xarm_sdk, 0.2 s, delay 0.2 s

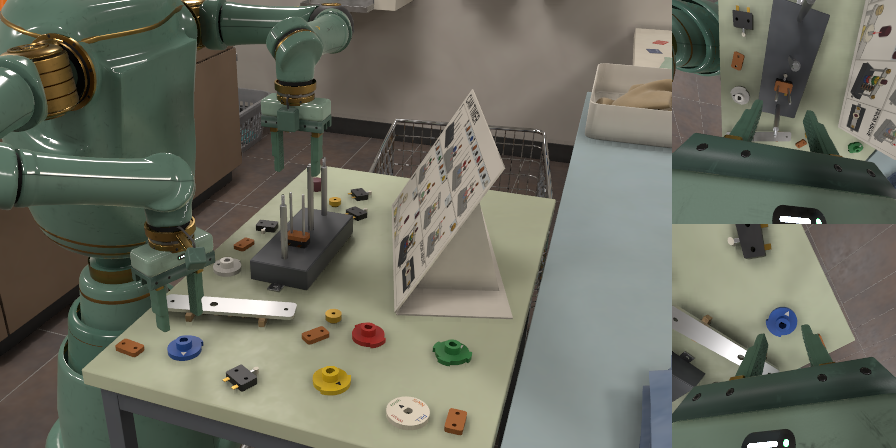R 336 -348 67, 0 0 -100, -44 -90 0, 48. L 412 -33 191, 0 0 -100, 100 -6 0, 58. Base. Camera 814 -1149 662, -26 86 -44, 96 29 0
right.set_servo_cartesian([336.3, -348.2, 67.4, 180.0, -0.1, -26.3])
right.set_gripper_position(372)
left.set_servo_cartesian([411.7, -32.6, 191.2, 179.9, 0.0, 86.8])
left.set_gripper_position(447)
base.move(0.0, 0.0, 0.0)

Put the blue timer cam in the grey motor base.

right.set_servo_cartesian([336.1, -348.0, 67.6, 180.0, -0.1, -26.3])
left.set_servo_cartesian([410.5, -3.3, 201.0, 179.9, 0.0, 84.9])
left.set_gripper_position(444)
